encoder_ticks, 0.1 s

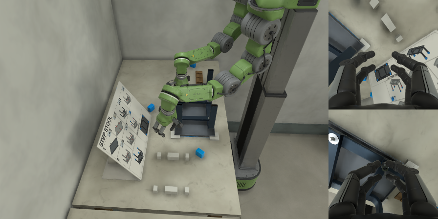R joints -42 -12 60 50 139 121 -121, 399 86 931, 1 1 -100, 52 -85 0, 9, tips 18 -12 147, 18 13 147, -18 13 147, -18 -12 146. L joints 33 -10 62 58 61 -136 -111, 469 403 1003, 13 -11 -99, 67 74 0, 37, tips 18 26 146, 18 -27 146, -18 -26 146, -18 27 146. Torso joints 837. Base. Camera 383 1127 1874, 8 -70 -71, -100 -8 -4
1574,1913,2734,2618,3625,3425,670,9,18,-12,147,18,13,147,-18,13,147,-18,-12,146,2427,1931,2754,2709,2745,497,787,37,18,26,146,18,-27,146,-18,-26,146,-18,27,146,837,0,0,2048

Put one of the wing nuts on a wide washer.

1561,1935,2729,2611,3613,3444,729,42,18,-29,147,18,33,146,-18,34,146,-18,-30,146,2428,1932,2753,2709,2744,497,786,37,18,26,146,18,-27,146,-18,-26,146,-18,27,146,837,0,0,2048
